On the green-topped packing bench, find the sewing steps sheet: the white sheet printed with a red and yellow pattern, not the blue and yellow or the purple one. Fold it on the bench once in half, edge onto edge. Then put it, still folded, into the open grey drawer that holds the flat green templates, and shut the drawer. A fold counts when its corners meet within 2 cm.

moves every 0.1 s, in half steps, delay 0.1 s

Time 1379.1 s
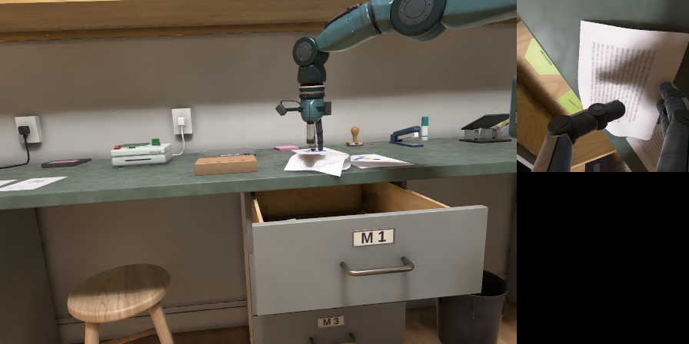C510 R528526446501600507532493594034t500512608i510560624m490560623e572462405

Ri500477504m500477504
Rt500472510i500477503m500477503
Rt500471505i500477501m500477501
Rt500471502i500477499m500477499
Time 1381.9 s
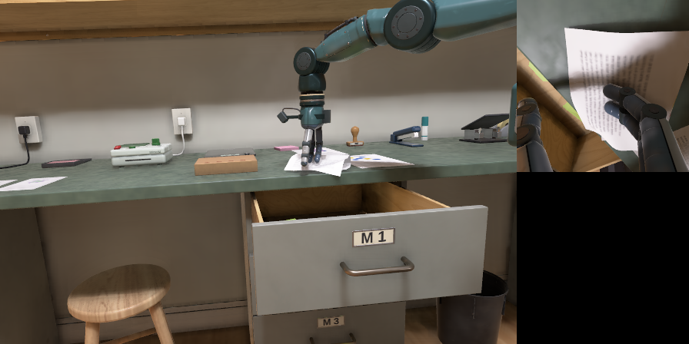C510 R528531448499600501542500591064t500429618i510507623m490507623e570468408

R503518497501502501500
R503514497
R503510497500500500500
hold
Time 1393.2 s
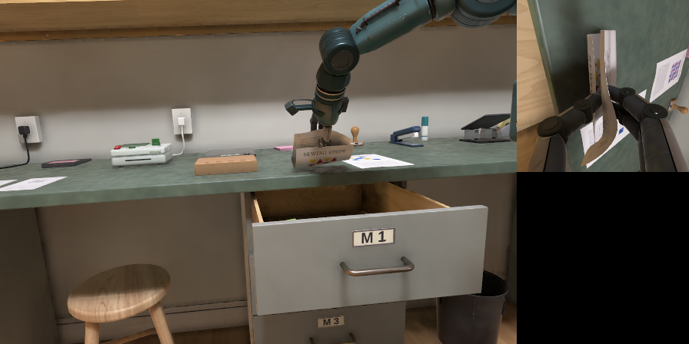C510 R531518442495579561488439578000t500493622i510506622m490506622e586461385

R500478517473484490500
R500478517476478487500
R501480516476476487500
R501482516479476490500
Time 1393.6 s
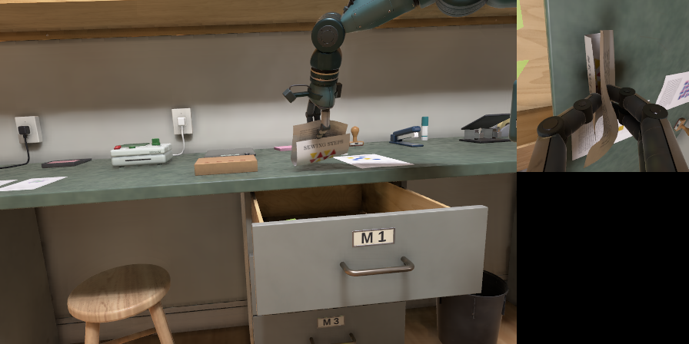C510 R530514445496590542472458586000t500493622i510506622m490506622e583455393

R501484513484480490500
R501488507489486491500
R501496501
R503500500
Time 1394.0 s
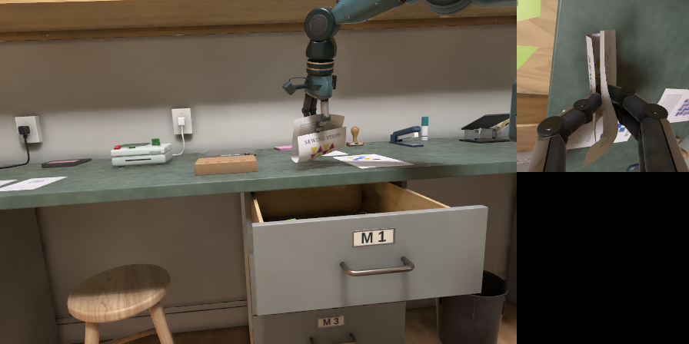C510 R530511448497595531458471586000t500493622i510506622m490506622e580452398

hold
hold
R501500499499494499500
R501500499499484496500
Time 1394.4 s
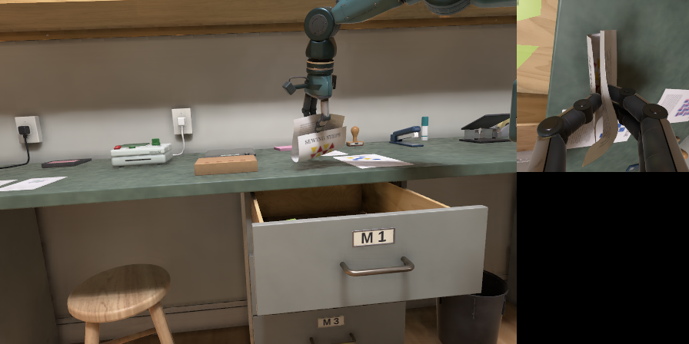C510 R530511448497595531458471586000t500493622i510506622m490506622e580452399

R501500499500476494500
R503500497500468492500
R503498497500458486500e496500501
R501498499499450484500
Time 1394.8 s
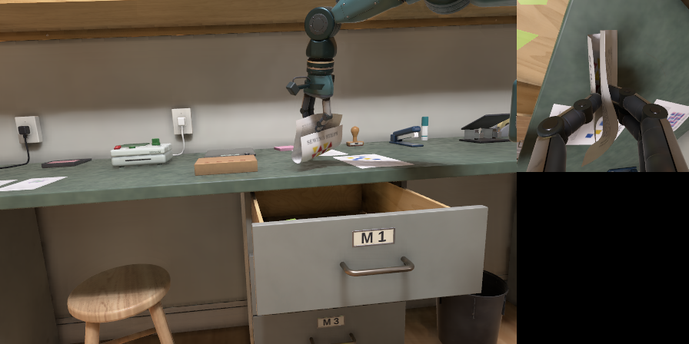C510 R530511448497595530439474575000t500493622i510506622m490506622e580452399

R501500499499446484500
R503498500499446484500
R503498500499448484500
R503500497500448483500
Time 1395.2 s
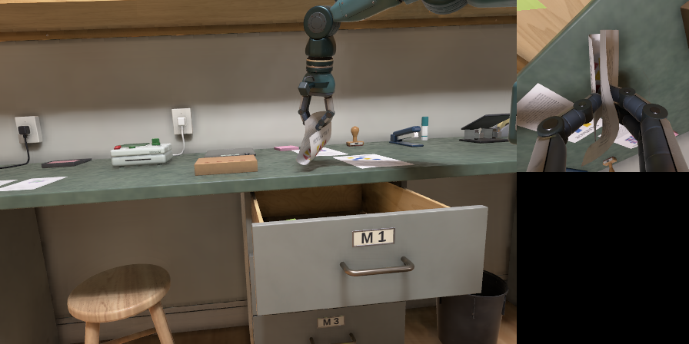C510 R530510448497596527412484544000t500493622i510506622m490506622e580451400

R503500497501446484500
R503500500500446486500
R503500500501448484500e496500501
R501500496501448484500
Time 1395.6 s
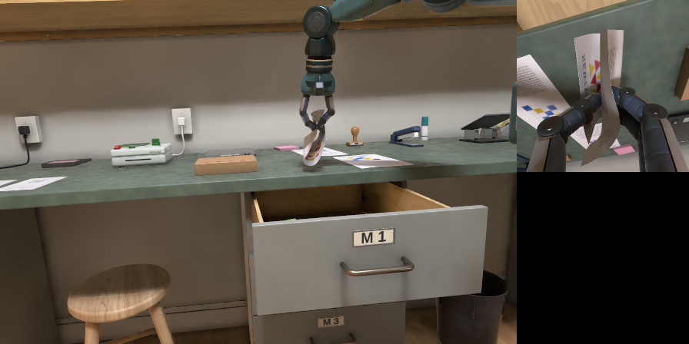C510 R530510448497596526400496505000t500493622i510506622m490506622e579451400

R501500496501446484500
R503500497504446484500
R503500497504448484500
R503500497504448484500
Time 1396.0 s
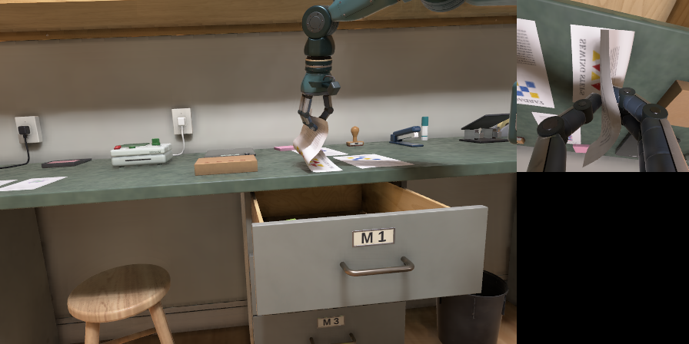C510 R530510448498596527407508464000t500493622i510506622m490506622e579450400

R503502497503446486500e500502500
R503502497503446486500
R503502497504448484500
R503502497507448484500
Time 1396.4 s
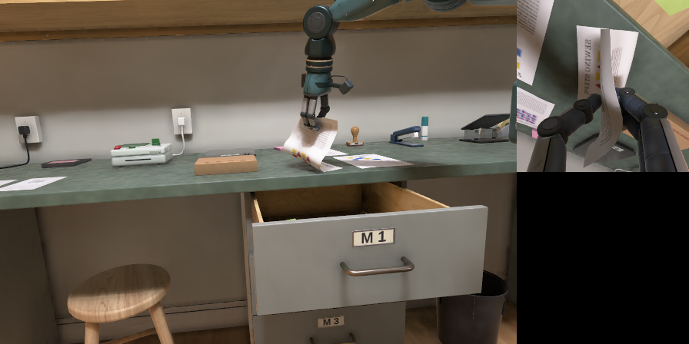C510 R530510448498596529431519431000t500493622i510506622m490506622e579450399

R503502494511448483500
R504502496516450485500
R503504494518450485500
R504506493517450483500
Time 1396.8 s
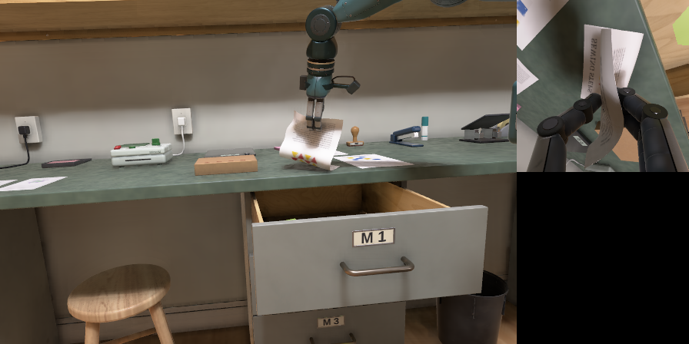C510 R530510448497593537466534412000t500493622i510506622m490506622e581449397

R504506493517450483500e513500485
R503506494518452485500
R504508493524458487500
R506512492530464493500
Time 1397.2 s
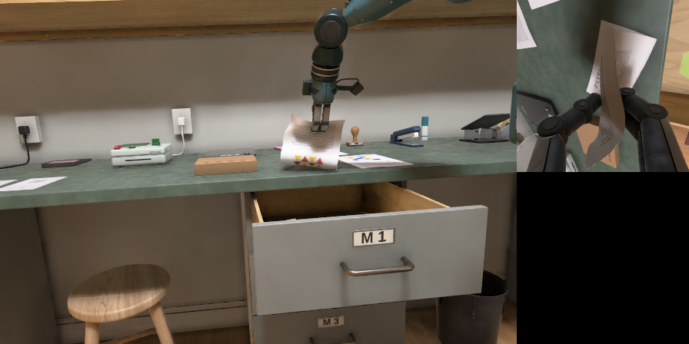C510 R530512447492587548505548413000t500493622i510506622m490506622e584449393

R506516489541474502500
R507522484548484509500
R506528480549488513500
R503534480548488514500
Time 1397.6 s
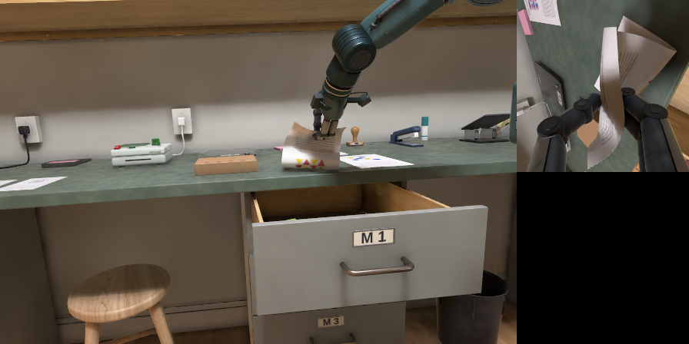C510 R531515445481568571517573434000t500493622i510506622m490506622e590453385

R501534482537490511500e524572456
R501530484525492509500e517556469
R501518490
hold
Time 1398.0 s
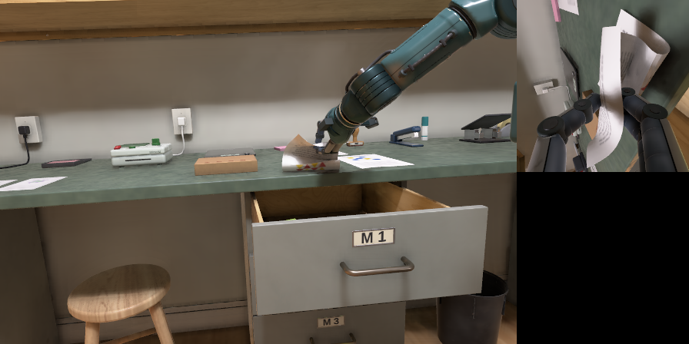C510 R531522441472547583515588455000t500493622i510506622m490506622e595468376

hold
R503502500
hold
hold
hold
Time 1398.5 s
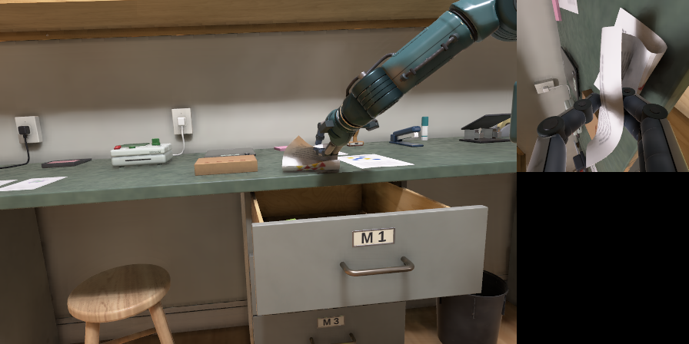C510 R531522441471547583515588455000t500493622i510506622m490506622e595469375

hold
R501492501493502499500
R500484506484504496500
R501476510476508493500
R501470513470510490500
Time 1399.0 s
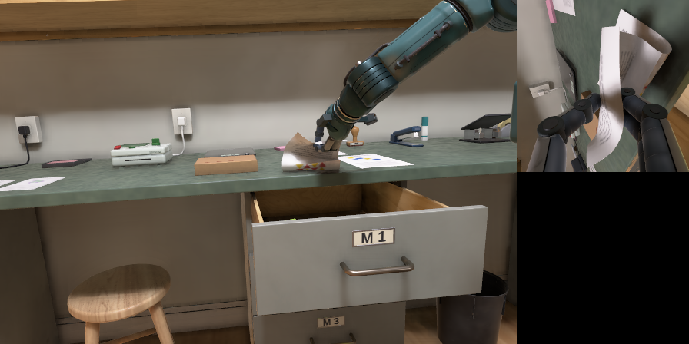C510 R531520442474554580516584448000t500493622i510506622m490506622e594465377

R500470514468510490500
R499474516466510491500
R499478516466508491500
R501480516468508493500
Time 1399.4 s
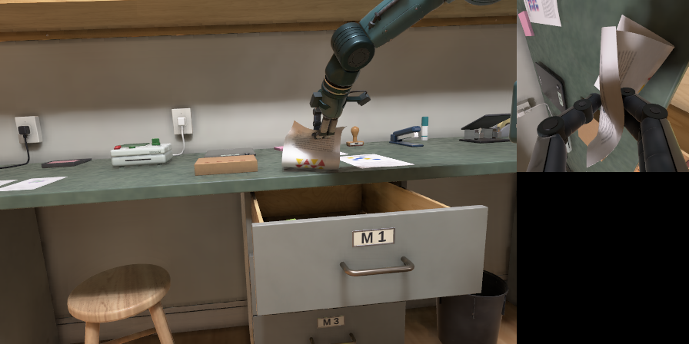C510 R531514446484574565517567428000t500492622i510506622m490506622e589452385

R501482516468510493500
R501484518466510494500
R500488525466510494500
R500492531469510494500
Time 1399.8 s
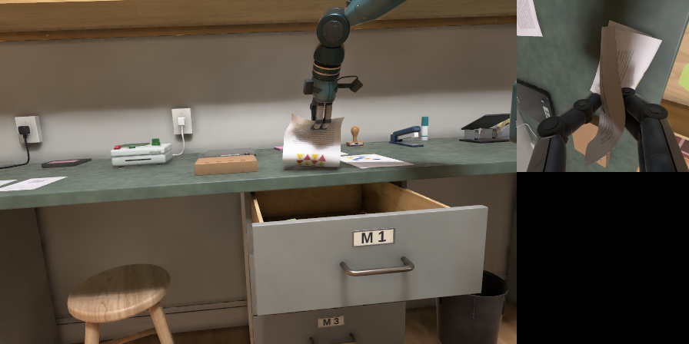C510 R531510450492589545514546412000t500492622i510506622m490506622e584447394

R498496530473508496500
R500500525479506498500
R504500518486506500500
R506500511490504499500
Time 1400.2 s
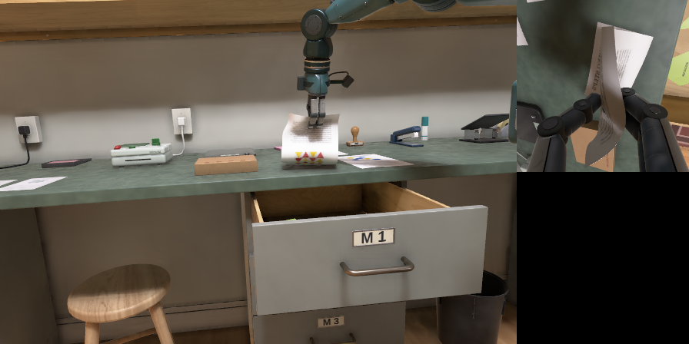C510 R530509456497596526509526404000t500492622i510506622m490506622e576450404

hold
hold
hold
hold
hold
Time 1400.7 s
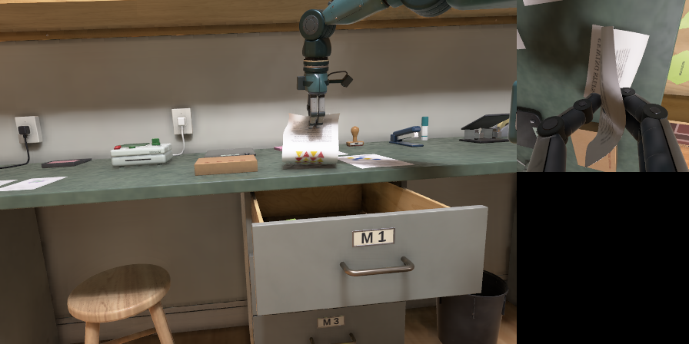C510 R530509457498597524509524403000t500492622i510506622m490506622e575451405

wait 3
R504506493506498500500
R506512486513496501500
R507518479517494503500e523492477
R506520475520494503500e523494472
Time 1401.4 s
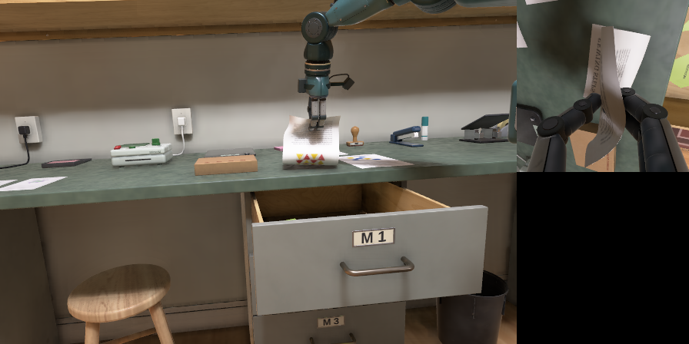C510 R531511455497595530511530405000t500492622i510506622m490506622e577450403

R506520475524494504500e524496468
R504518476528494506500
R503518477530492504500
R503520477530492504500
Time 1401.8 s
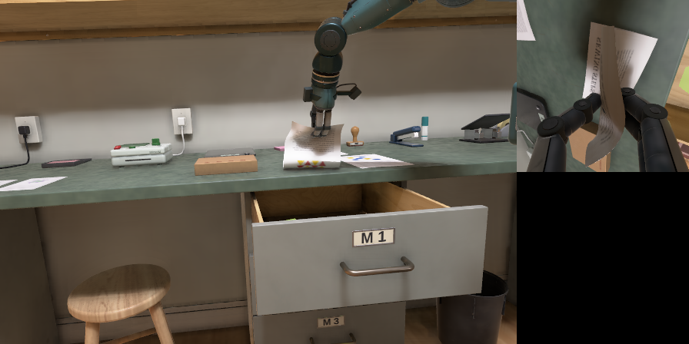C510 R531515451492587548514549414000t500492622i510506622m490506622e583450396

R504522476530494507500
R504520473530494507500
R504522473530492507500
R504524473530492507500
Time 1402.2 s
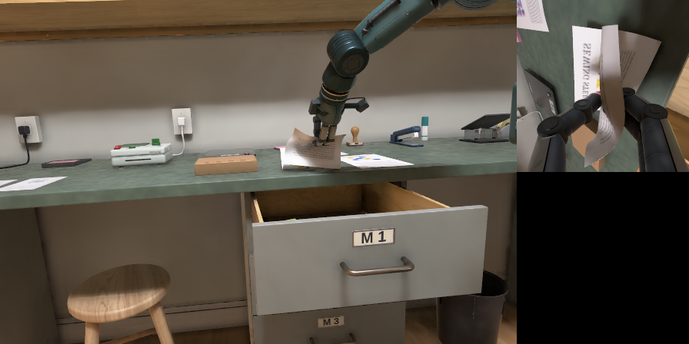C510 R531520445484572568516570430000t500492622i510506622m490506622e588455386

R504524476530492507500
R504524476528492509500
R502524476524494507500
R503524477518496504500
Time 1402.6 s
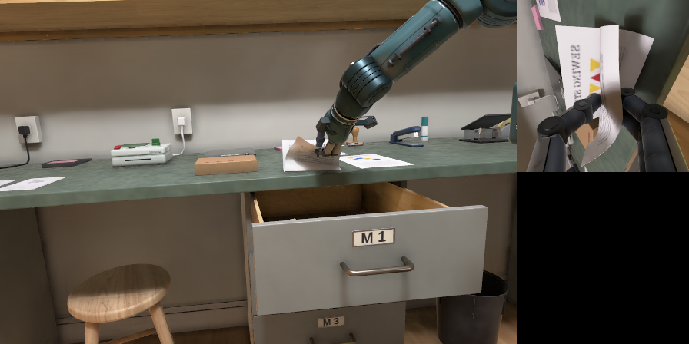C510 R532524441477557579516582445000t500492622i510506622m490506622e591463379

R503522480513498504500e506530477
R503518486510500504500e509526480
R504512490508500503500e503514489
R501508493507498501500e504504493
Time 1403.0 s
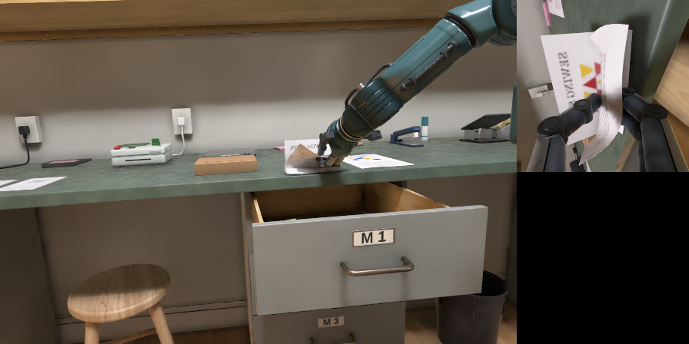C510 R532528437475549584514587453000t500492622i510506622m490506622e592471374

Re501502496
hold
R503502500
hold
hold
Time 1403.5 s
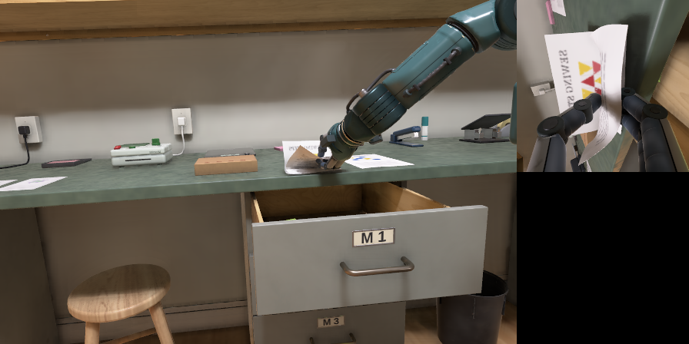C510 R532529437474547585514589456000t500492622i510506622m490506622e593473373

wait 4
R500492503494500500500
R500480506489500497500
R501472507487500496500
R501466510484500496500
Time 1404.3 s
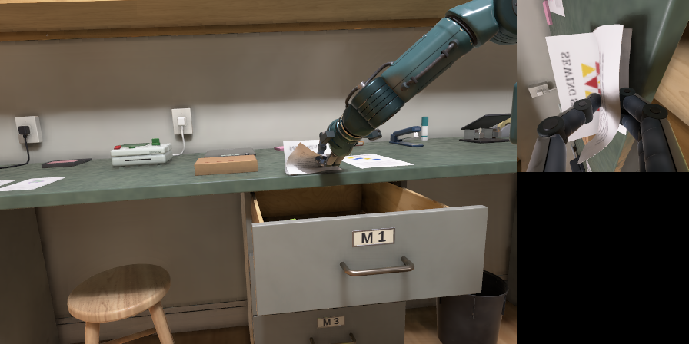C510 R532527437474550583515586452000t500492622i510506622m490506622e593469375

R501468513477502494500
R500472511472504491500
R500474511472506491500
R500472514472506491500
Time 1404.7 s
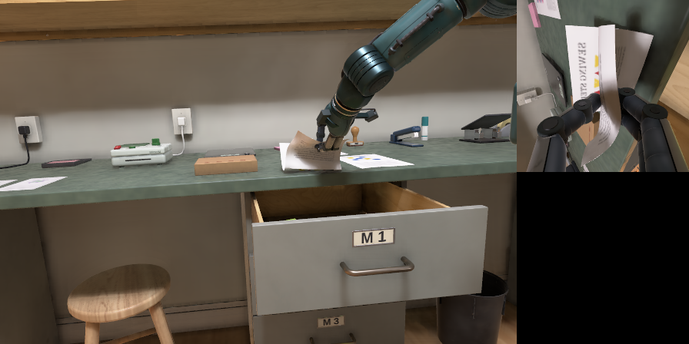C510 R532520440478564574518577438000t500492622i510506622m490506622e591458380

R501468516469506491500
R501468516469506491500
R500468517469506491500
R500470517468506493500
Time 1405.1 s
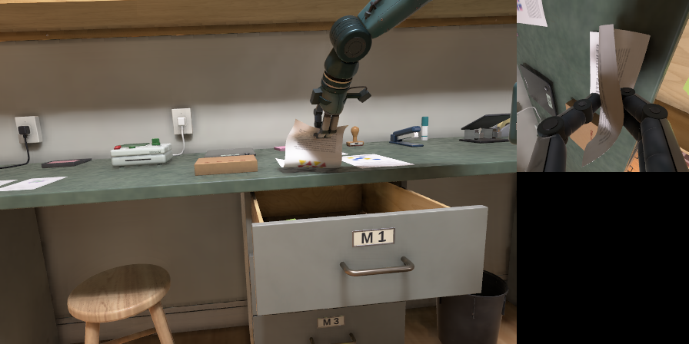C510 R531513444487582555519557420000t500492622i510506622m490506622e587445390

R500470517469504494500
R500470517469504494500
R501470518469506494500
R501472518472504494500
